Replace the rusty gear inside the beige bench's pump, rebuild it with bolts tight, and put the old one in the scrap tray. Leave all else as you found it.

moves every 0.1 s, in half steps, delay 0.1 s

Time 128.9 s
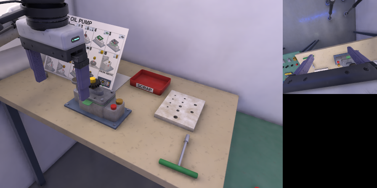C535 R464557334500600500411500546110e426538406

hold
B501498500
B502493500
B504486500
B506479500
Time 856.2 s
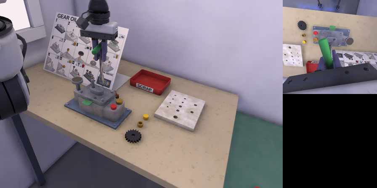C535 R470575405498600499401499516016e384525383

R509502443500512500500
R505504440500512500500
R506506445497510499500
R502510461497506499500
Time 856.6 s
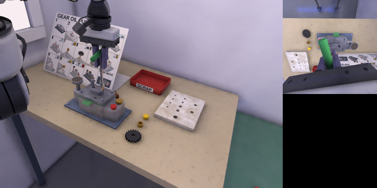C535 R472576393498600499403499525016e384525383

R501516478500504500500
R499518491
R501514497
R499508503
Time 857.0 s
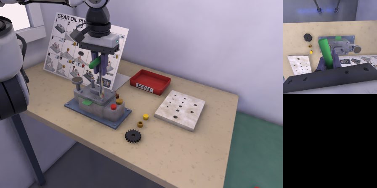C535 R473579389498600499404499527016e383526383

R499506503
R498504501
R499502498
hold
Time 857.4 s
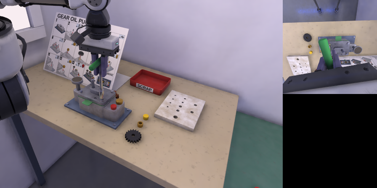C535 R472580389498600499404499527016e383527383

hold
hold
R502502499e502494499
hold
R500504500
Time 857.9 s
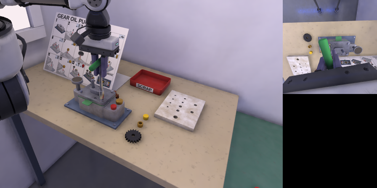C535 R473581389498600499404499527016e383526383

hold
R500502500
R501502502
hold
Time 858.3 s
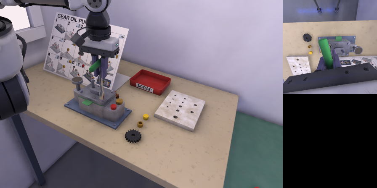C535 R473581389498600499404499527016e383526383

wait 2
R500502500
hold
R501502497500498500500
R501502497500496500500
R501502497500502500500
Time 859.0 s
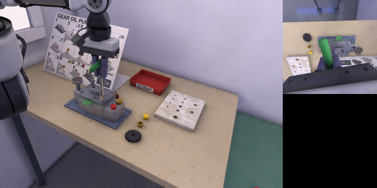C535 R473582389498600499404499527016e383526383

R501502497498508501500
R501502497497502499500
R501502497497494499500
hold
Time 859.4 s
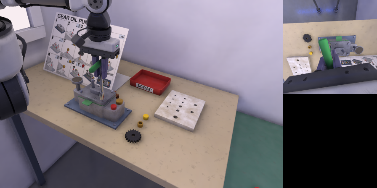C535 R473582389498600499404499528016e384527383

R498500497500502500500
hold
hold
hold
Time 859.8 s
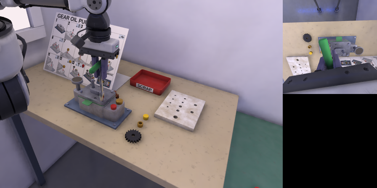C535 R473582389498600499404499527016e383527383

hold
R500500500
hold
R500502500
R502502499
R500502500
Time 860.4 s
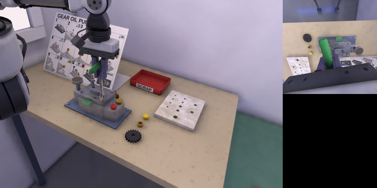C535 R473582389498600499404499527016e383527383

hold
R500500500
hold
hold
R500500500500506500500
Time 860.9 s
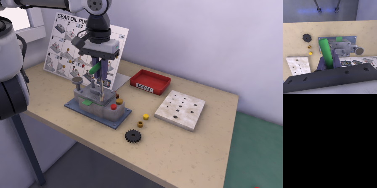C535 R473583389498600499404499527016e383527383

R500500500500512500500
R500498500500514500500
R500498500500514500500
R500498500500516500500
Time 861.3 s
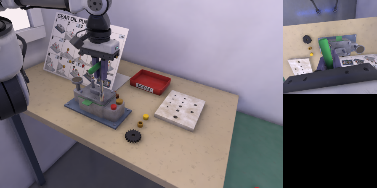C535 R473583389498600499406499534016e383528383

R501498502500516500500
R501498502500516500500
R500498500500516500500
R500498500500518500500
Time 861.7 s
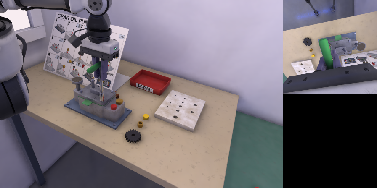C535 R473583389498600499410499543016e384529384

R500498500500518500500
R500500500500516500500
R500500500500512500500
R500500500500508500500
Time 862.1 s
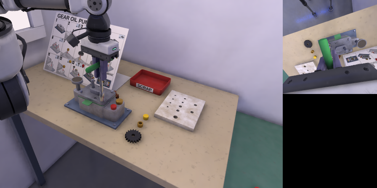C535 R473583389498600499415499552016e384530384

hold
hold
R500500500500494500500
R502498499500488500500
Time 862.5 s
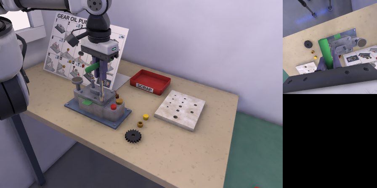C535 R473583389498600499415499553016e383530384

R503496501500490500500
R503492501
R502490499
R500486500
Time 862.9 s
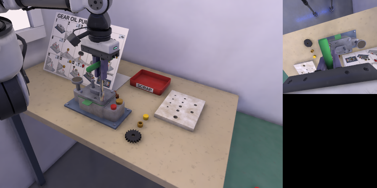C535 R473582389498600499413499549016e384529384

R502486499
R502484499500498500500
R503480498500496500500
R507474500500490500500
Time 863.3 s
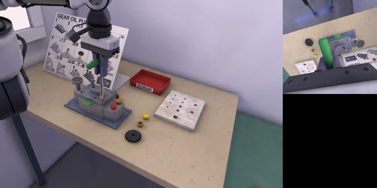C535 R473579389498600499412499548016e384528384

R524480501500468500500
R540488501500446500500
R554494499498432501500e548452517
R559494501500428500500
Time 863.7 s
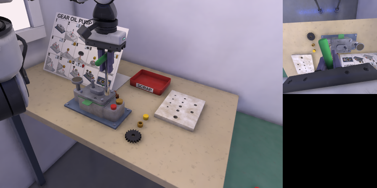C535 R479576389498600498403499523016e388523386

R559494501500426500500e553486528
R557494497501424497500
R558494499501424497500e550504528
R557496500500424500500e555502527
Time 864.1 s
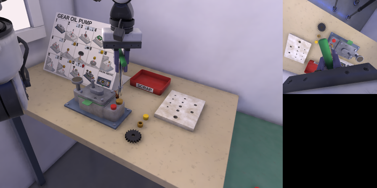C535 R491575389500600498404499471016e399518391

R558502502500424500500e556502526
R557508505500424500500e554508526
R556512503502426499500
R554512504502426499500e550498516
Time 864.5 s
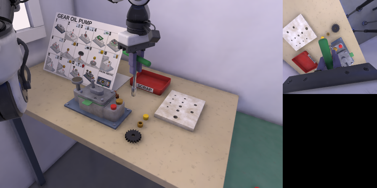C535 R503576390501600497433498426016e411518396

R554510504500424500500e552512519
R557508505499424498500
R557508505500424500500e553496509
R556508503502424499500e553502509
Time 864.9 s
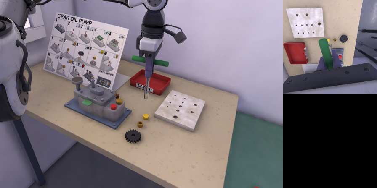C535 R514578391502600498479498402016e422519400

R555510501502424499500e553516514
R553514502500426500500
R554514504500426500500
R556512503502424499500
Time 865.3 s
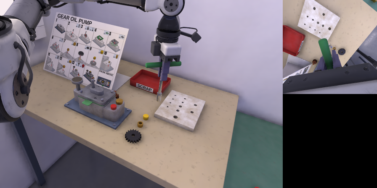C535 R525581391502600499532499405016e433520402

R558510502502424499500e557494497
R555512501500426500500e555520506
R550520502500432500500
R546530502502442499500
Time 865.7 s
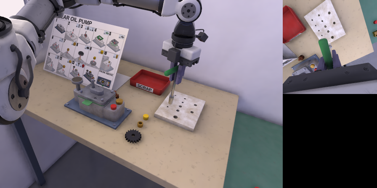C535 R537583391502600501575499434016e445520402

R534542502502462499500e534520502
R522548501499480498500
R510546501
R502536499
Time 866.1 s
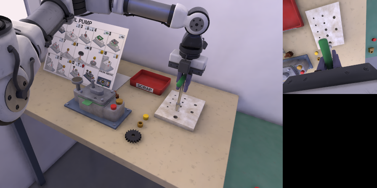C535 R543592392502600501589499454016e452524403

R497524499
R497514499
R500508500
R499506498
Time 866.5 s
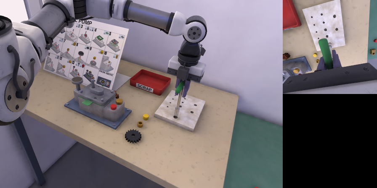C535 R543597392502600501589498454016e453527403

R500506500
R498504501
R500504500
R500502500
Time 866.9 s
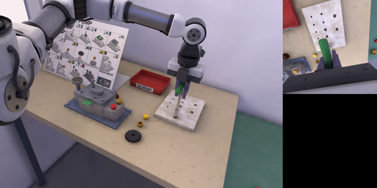C535 R543598392502600501589499454016e453528403

hold
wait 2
R500500500
R500502500
R500504500
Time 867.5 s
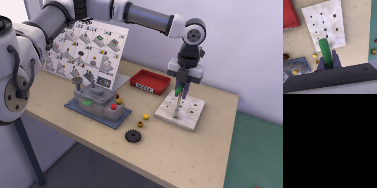C535 R543599392502600501589499454016e453528403

hold
R502502499
R500502500
R500504500
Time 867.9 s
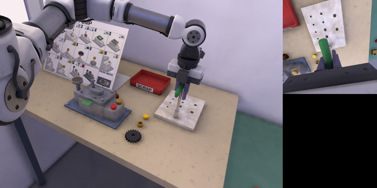C535 R543600392502600501589499454016e453528403

hold
R500504500
R500506500
R500500500
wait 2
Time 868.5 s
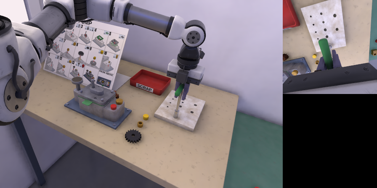C535 R543600392502600501589499454016e453529404

hold
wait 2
R500500500500496500500
R499500498500494500500
R501500497500502500500
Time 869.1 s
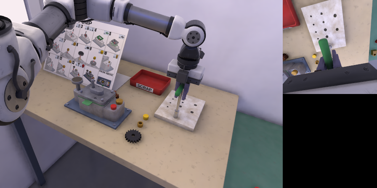C535 R543600392502600501589499455016e453528403

R500502500500510500500
R500500500500502500500
R500498500500492500500
R499498498500494500500
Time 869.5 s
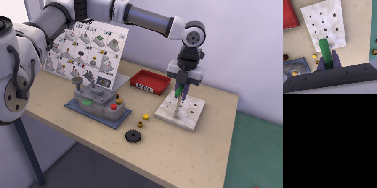C535 R543600392502600501589499454016e453529404

R501500497500502500500
hold
hold
hold
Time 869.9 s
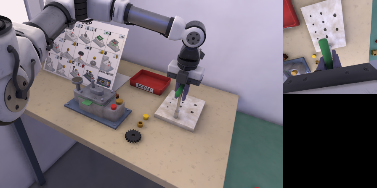C535 R543600391502600502589499454016e453528403

R500500500
hold
R499504498
R499506498
R500506500
R502506499
R502508499
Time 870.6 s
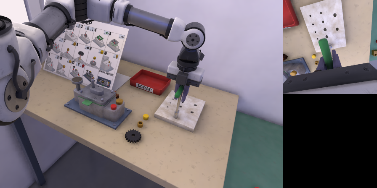C535 R543601391502600502589499454016e453529404

R499508498
R499506498
R499504498
R500504500
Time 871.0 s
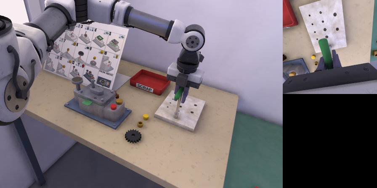C535 R543603391502600502589499454016e453530404

R500504500
R500504500
R500504500
hold
R500500500
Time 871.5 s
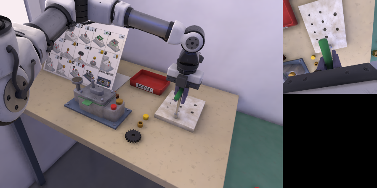C535 R543604391502600501589499454016e454530404

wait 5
R500500500500500500518
hold
hold
hold
hold
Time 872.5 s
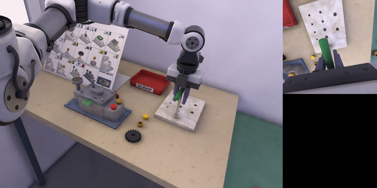C535 R543604391502600501589499454030e454530404

hold
hold
hold
hold
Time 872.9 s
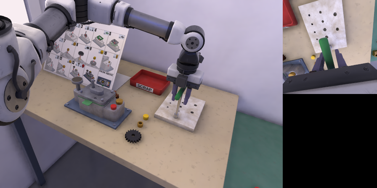C535 R543604391502600501589499454034e454530404

hold
R500494500
R501486502
R501474502
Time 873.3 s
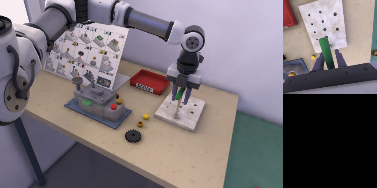C535 R543603391502600501589499454034e454530404

R500462500499500503500
R497446499
R496434498
R493428497498502501500
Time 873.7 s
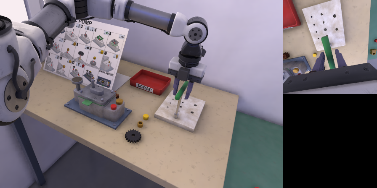C535 R543596391501600501589500454034e453526403

R487428494498502504500
R466454491
R442486487
R425510485
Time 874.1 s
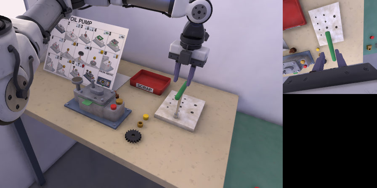C535 R540583390500600500589500453034e450519401

R421520486
R425532485
R433546483
R444560483
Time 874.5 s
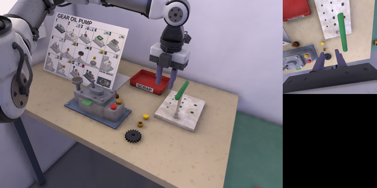C535 R524586387500600501589500454034e436519402

R452570483
R454576484
R457576484
R468580490e478542507
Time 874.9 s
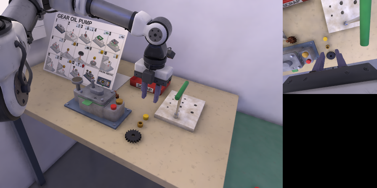C535 R515598384500600500589500454034e427524402

R481582493
R492578498
R497570502
R498558504
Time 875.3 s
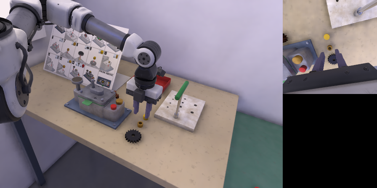C535 R509616382500600500589500454034e425532404

R498546504
R498530501
R498518501
R500508500
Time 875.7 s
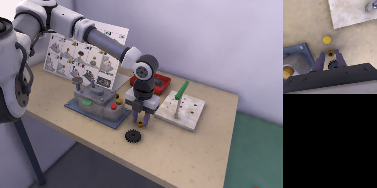C535 R508626382499600500589501454034e427537405

R500504500
R500500500
hold
hold
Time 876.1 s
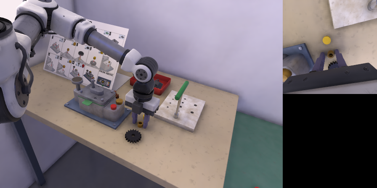C535 R508627382500600500589500454034e427538405

hold
R501500497499498498494
R502502496
R502502496
hold
R500500500500500500494
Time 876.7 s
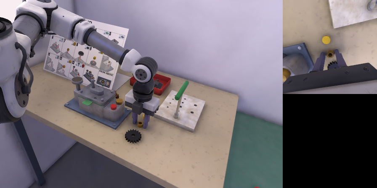C535 R509627382500600500589500454028e426538405

hold
R500500500500500500494
hold
R500500500500500500494
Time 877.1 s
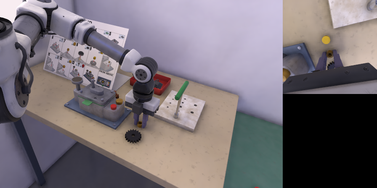C535 R509627382500600500589500454021e426538405

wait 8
R500496500
R500492500
R500482500
R499472498
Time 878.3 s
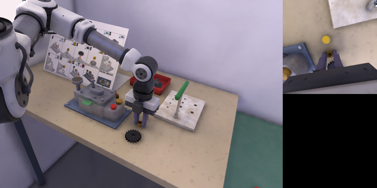C535 R509626382500600500589500454021e426538405

R499462498
R498456501
R493448504
R487440506
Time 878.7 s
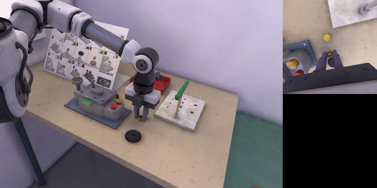C535 R508618382500600500589500454021e425534404

R476436510
R463434516
R449432524
R441432530
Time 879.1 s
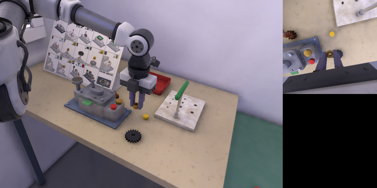C535 R503605384501600500589499454021e417527401

R435436531
R430442532501500502500
R426460532
R423476536
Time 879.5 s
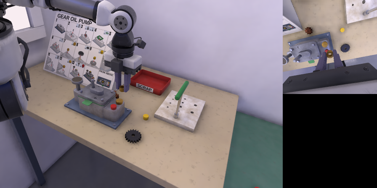C535 R489592391500600500589500454021e401520393

R423488539e427512458
R425490542
R430490539
R438490534
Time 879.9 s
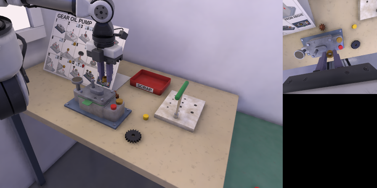C535 R473589398500600500589500454021e386521384

R449492527
R459496521
R474508511
R487518506
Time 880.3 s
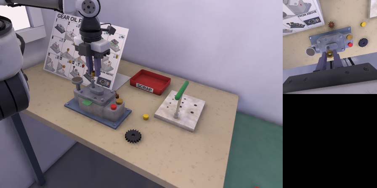C535 R463588404500600500589500454021e378522376

R497520502
R500514500
R500506500
hold
